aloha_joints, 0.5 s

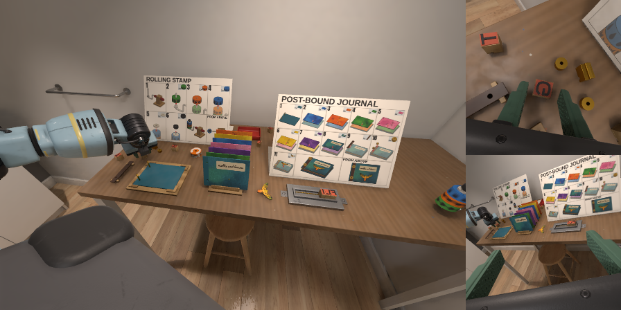R joints 30 49 63 143 -60 87 12, 296 -318 319, 62 73 -28, 71 -68 -21, 110. L joints 111 84 -98 98 -128 76 92, 465 644 25, 19 53 -82, 93 -36 -2, 40. Torso joints 406. Base. Head 30 40. Camera 188 43 463, 67 38 -64, 50 -87 0
[1.944, 1.462, -1.717, 1.713, -2.237, 1.327, 1.602, 0.37, 0.531, 0.855, 1.097, 2.496, -1.046, 1.519, 0.218, 1.00, 0.406, 0.000, 0.000, 0.000, 0.524, 0.695]

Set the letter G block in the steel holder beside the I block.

[1.928, 1.458, -1.722, 1.696, -2.250, 1.299, 1.612, 0.02, 0.531, 0.855, 1.097, 2.496, -1.046, 1.519, 0.217, 1.00, 0.406, 0.000, 0.000, 0.000, 0.523, 0.696]
